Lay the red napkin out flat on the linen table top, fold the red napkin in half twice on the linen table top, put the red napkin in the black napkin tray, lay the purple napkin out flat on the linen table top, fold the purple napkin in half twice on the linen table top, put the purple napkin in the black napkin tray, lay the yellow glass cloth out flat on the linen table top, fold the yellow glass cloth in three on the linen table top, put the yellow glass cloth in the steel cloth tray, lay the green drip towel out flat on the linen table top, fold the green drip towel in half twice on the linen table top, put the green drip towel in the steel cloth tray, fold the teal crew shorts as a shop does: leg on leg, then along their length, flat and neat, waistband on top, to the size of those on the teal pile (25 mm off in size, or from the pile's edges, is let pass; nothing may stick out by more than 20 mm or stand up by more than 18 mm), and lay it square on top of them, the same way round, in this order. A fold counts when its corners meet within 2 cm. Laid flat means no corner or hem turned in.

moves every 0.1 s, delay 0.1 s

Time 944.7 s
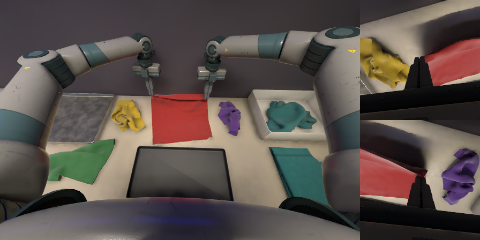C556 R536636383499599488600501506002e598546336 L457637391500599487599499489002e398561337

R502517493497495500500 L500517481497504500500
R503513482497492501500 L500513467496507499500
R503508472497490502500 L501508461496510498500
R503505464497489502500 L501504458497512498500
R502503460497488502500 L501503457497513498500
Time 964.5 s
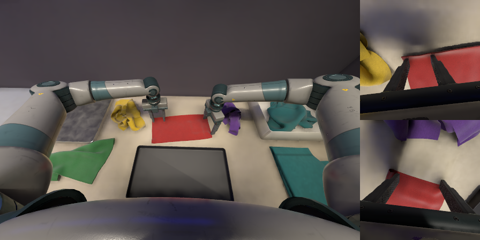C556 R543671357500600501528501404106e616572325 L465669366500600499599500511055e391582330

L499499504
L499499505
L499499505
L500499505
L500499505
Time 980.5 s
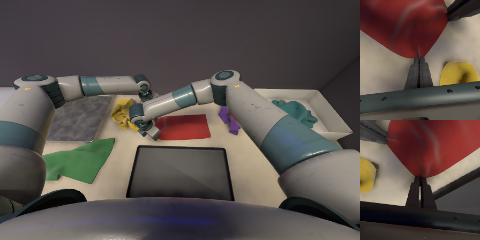C556 R464670335508599510576501435006e539578338 L459670368510599491435500424002e386576329

R502500498 L501501500
R501501497
L500501501
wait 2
R502495497499499500500 L501496501501499501500
R503488497500498501500 L503490500500499502500
R505479497500497503500 L505481500499498503500
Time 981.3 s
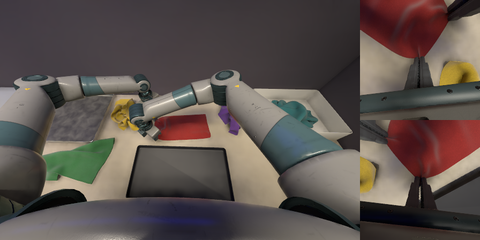C556 R464669335508599510576501435005e539578338 L459670367509599491435499424002e386576329

R507471498501497504495e516480507 L508472500499497504500
R510467499501500505500 L510467499498495505500
R511466498502502506500 L511466498497495506500
R513467499501504506500 L512466498497495506500
R513468499501505506500 L513468499497495506500
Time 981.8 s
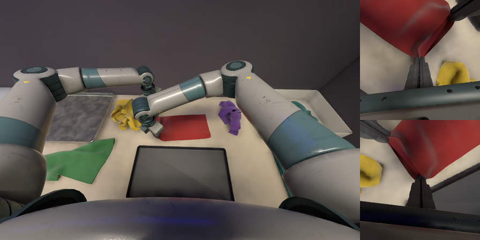C556 R467658334501599512576507436002e546571341 L463659367504599489440493421002e389571332

R512472499501505506500 L513472499497495505500
R511479498501504504500 L511478499498496504500
R507487498 L507486499499498503500
R504493498500501501500
hold
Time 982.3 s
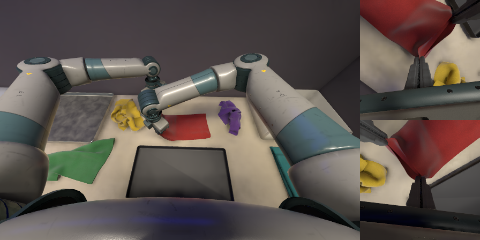C556 R471649334495599513572513432002e554566342 L466650367498599486444487418002e395565336

R501499499
hold
hold
R506492498500502502500 L505491499500497501500
R512482498500503503500 L511482499500494503500e513489507
R519469497499505505500 L519469498500490505500
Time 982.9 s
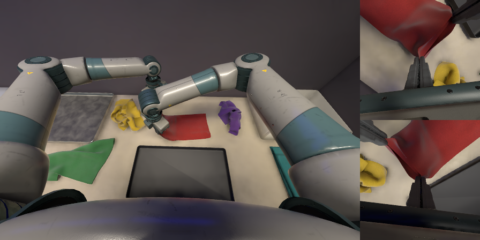C556 R472648334495599513571513431002e558565342 L467648367498599485446487417002e397564336

R525459496498507507500 L525459497499487507500
R529453495498508508500 L528453496499485508500
R531451495498509508500 L528451495499483509500
R531451495498509509500 L527450495499482510500e537469513
R530451495497509509500 L524450494499481510500
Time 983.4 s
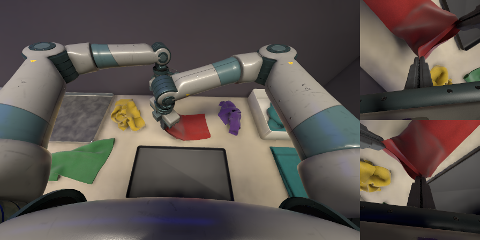C556 R480633333487598513563519425002e571558342 L475634366492598483462482409002e405556341

R530452495497508509500 L520451493499480510500
R529454495497506508500 L516453493499479510500
R527458494496502507500 L512456493499478509500
R525461493495497505500 L509459493499478508500
R524463493495493504500 L507461492499477507500e513476500
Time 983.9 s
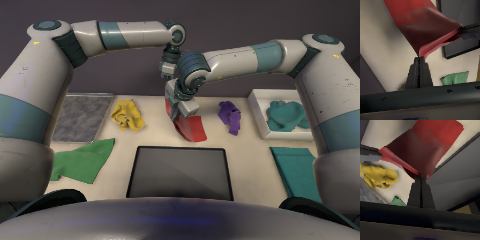C556 R492614332476596512553524419002e592550338 L483615364484596478491476403002e416545344

R524464493495492504500 L505462491499477506500
R524465492495491504500e536486483 L504463490499477506500e508470497
R524466491494491503500 L504464489499477506500e507465495
R524467491494491503500 L504466488500476507500
R523468491494491503500 L503467487500476507500
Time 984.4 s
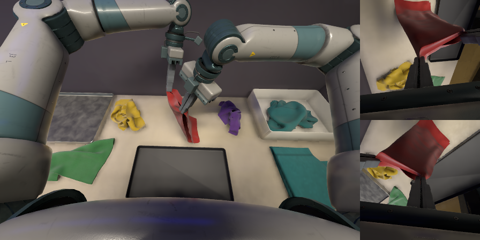C556 R502599331468595504560523423003e607544332 L486600359484594470524474406003e420533343

R521471491494491503500 L502470486500476507500
R519473491494491503500 L501472485500476507500
R516476490494491503500 L499475484500476507500
R514478490494491502500 L498478483500477507500e495482494
R511481489494489501500 L497480482500477506500
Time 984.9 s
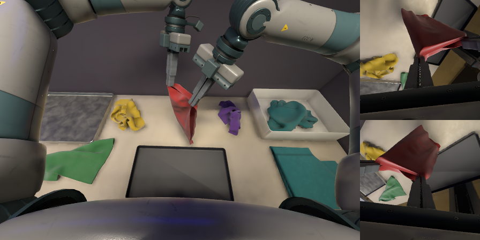C556 R510587329463593494567523430003e617541326 L488587353487592463555476420003e420523341

R509484488495487500500 L497483481499476505500
R508486486495484500500 L497485478499476504500
R508487485495483499500 L496487474498476504500
R508488483496482499500 L495487470499476504500
R507489482496481498500 L494487466498476504500
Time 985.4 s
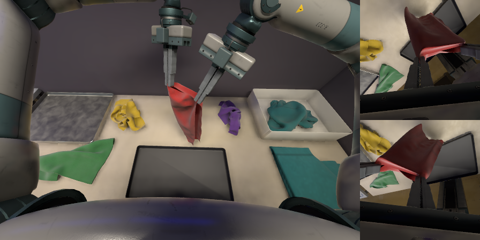C556 R514580325462591482578521442003e619542324 L489581344494591458578478442003e414517338

R507489480496481498500e491497506 L493488462498476503500
R506490478496481498500 L493489460498476503500
R505491477496481498500 L491490457498476503500
R505492476496481499500 L490492454498476503500
R505494476496481499500 L490493452498475503500
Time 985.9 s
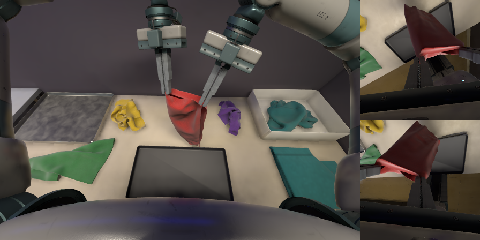C556 R516576317469590470591518463003e616541326 L488577329505590456594480471003e403512332

R505495476497481499500 L490495451498476503500
R505497478497484498500 L490496457498480503500
R504498482498487498500 L490497465498484503500
R504499488 L492499478498490503500
hold
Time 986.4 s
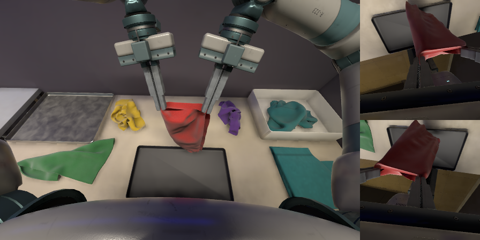C556 R517574309477589460597518484003e612542329 L485574311517589457598481501004e391508325

R505500497499498497500
L495500498
R505500499
hold
hold
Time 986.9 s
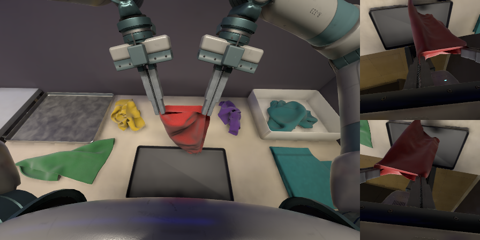C556 R517574308478588459598518488003e611542330 L485574308519588457598482506004e389508323

hold
hold
hold
hold
L495500499
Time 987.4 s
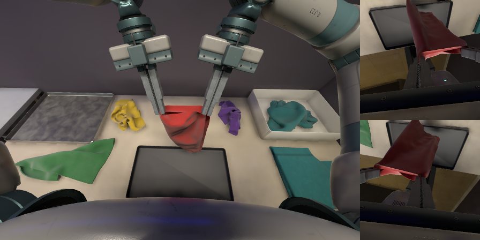C556 R517574308478588459598518488003e611542330 L485574308519588457598482506004e389508323

hold
hold
hold
hold
hold
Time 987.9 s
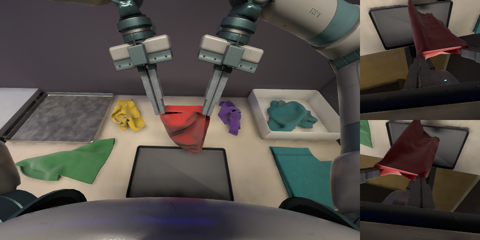C556 R517574308478588459598518488003e611542330 L485574308519588457598482506004e389507323

hold
hold
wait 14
R504500499501500498500 L495499499499498505500
L495499499497497507500
R504500499503500499500 L496498498494495511500
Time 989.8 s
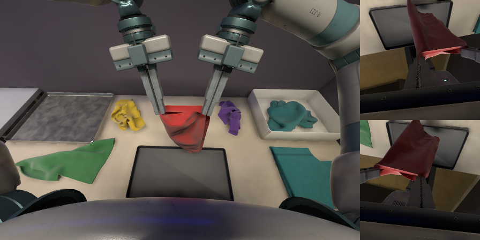C556 R517574308478588459597519488003e611542330 L485574308519588457598482506004e389507323

R504500499504500500500 L496498498491494514500
R504500499505501501500 L496497497490494516500
R504500499505501501500 L496497497490494517500
R504500499505501501500 L497496497490493517500
R504500499505501501500e508495495 L497496497490493517500e527493508
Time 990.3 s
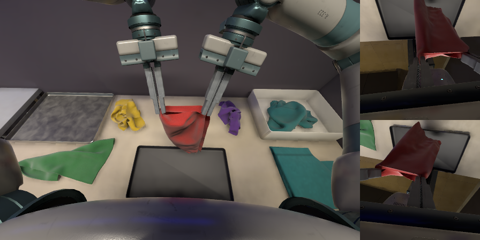C556 R517574308474590464597523488003e613542328 L485573308510585448599498515005e396506326

R504500499505501500500 L496497497491494515500
R504499499504501500500 L496497497493496513500
hold
L494499499498499506500
R503500500 L494500499
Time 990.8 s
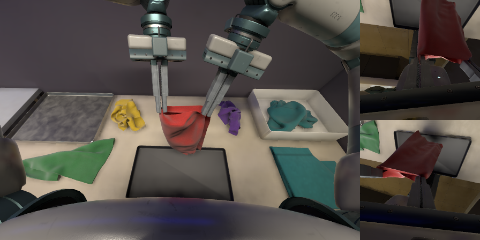C556 R517574307470591470595527488003e616541327 L486572307501579439596515521005e404504329

hold
hold
hold
hold
hold
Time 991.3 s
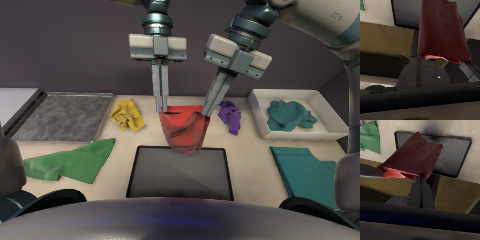C556 R517574308470591470595527488003e616541327 L486572307501579438596516522005e404504329

L495500498500501502500
R502500499501496499500 L496502498502505499500
R500500499502493501500 L498503498503510495500
R499500500503490502500 L499504498505514493500
R498500500503490503500 L500504499505515492500
L500502499504511494500
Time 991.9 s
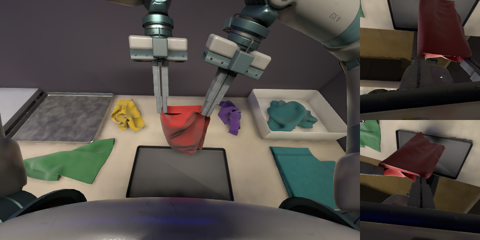C556 R516574307470591470595530494002e616542327 L486573307500581441598510514003e404505330

R499500500502496501500 L500501499
hold
hold
L499500498500501500500
hold
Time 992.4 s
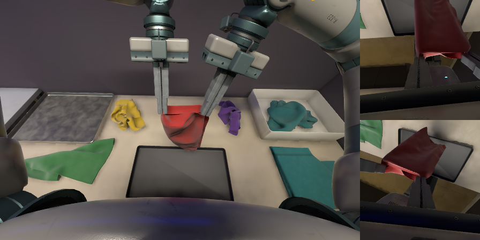C556 R516574308470591471595532501002e615543328 L487573307499583444600505505002e405506330

hold
hold
hold
hold
hold
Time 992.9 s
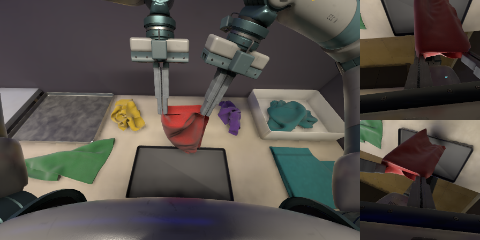C556 R516574308470591471595532501002e615543328 L487573307499583444600505504002e405506330

hold
hold
hold
hold
hold
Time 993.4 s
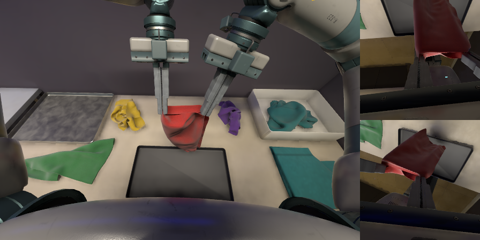C556 R516574308470591471595532501002e615543328 L487573307499583444600505504002e405506330

hold
hold
hold
hold
hold
